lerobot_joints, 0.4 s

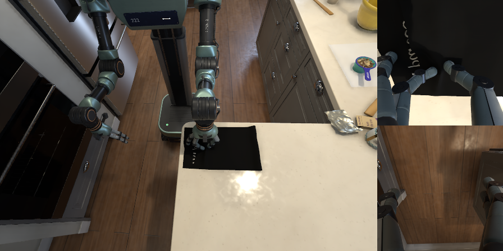R joints 24 0 81 0 -105 -90, 544 -238 828, 0 0 -100, 0 100 0, 126, tips 0 -75 146, 12 74 147, -12 74 147. L joints 36 -1 82 -2 -111 -90, 603 239 932, 11 3 -99, -1 100 3, 40, tips 0 14 146, 12 -74 146, -12 -12 145. Torso joints 741. Camera 859 242 1586, -47 -11 -88, -6 99 -9
{"right_j1.pos": 24.3, "right_j2.pos": 0.0, "right_j3.pos": 80.9, "right_j4.pos": -0.1, "right_j5.pos": -105.2, "right_j6.pos": -90.0, "right_grip.pos": 100, "right_thumb_x.pos": 0.0, "right_thumb_y.pos": -74.9, "right_thumb_z.pos": 145.6, "right_index_x.pos": 11.5, "right_index_y.pos": 73.6, "right_index_z.pos": 146.7, "right_middle_x.pos": -11.5, "right_middle_y.pos": 73.6, "right_middle_z.pos": 146.7, "left_j1.pos": 35.7, "left_j2.pos": -0.6, "left_j3.pos": 81.9, "left_j4.pos": -2.2, "left_j5.pos": -111.2, "left_j6.pos": -89.9, "left_grip.pos": 32, "left_thumb_x.pos": 0.0, "left_thumb_y.pos": 14.1, "left_thumb_z.pos": 145.6, "left_index_x.pos": 11.5, "left_index_y.pos": -74.4, "left_index_z.pos": 146.4, "left_middle_x.pos": -11.5, "left_middle_y.pos": -11.9, "left_middle_z.pos": 145.4, "t1.pos": 740.6}

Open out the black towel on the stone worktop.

{"right_j1.pos": 24.4, "right_j2.pos": 0.0, "right_j3.pos": 80.8, "right_j4.pos": 0.0, "right_j5.pos": -105.1, "right_j6.pos": -90.0, "right_grip.pos": 100, "right_thumb_x.pos": 0.0, "right_thumb_y.pos": -74.9, "right_thumb_z.pos": 145.6, "right_index_x.pos": 11.5, "right_index_y.pos": 73.6, "right_index_z.pos": 146.8, "right_middle_x.pos": -11.5, "right_middle_y.pos": 73.6, "right_middle_z.pos": 146.8, "left_j1.pos": 35.6, "left_j2.pos": -0.9, "left_j3.pos": 81.7, "left_j4.pos": -3.0, "left_j5.pos": -110.9, "left_j6.pos": -90.1, "left_grip.pos": 26, "left_thumb_x.pos": 0.0, "left_thumb_y.pos": 14.6, "left_thumb_z.pos": 145.3, "left_index_x.pos": 11.5, "left_index_y.pos": -72.8, "left_index_z.pos": 146.9, "left_middle_x.pos": -11.5, "left_middle_y.pos": 3.3, "left_middle_z.pos": 137.9, "t1.pos": 740.5}
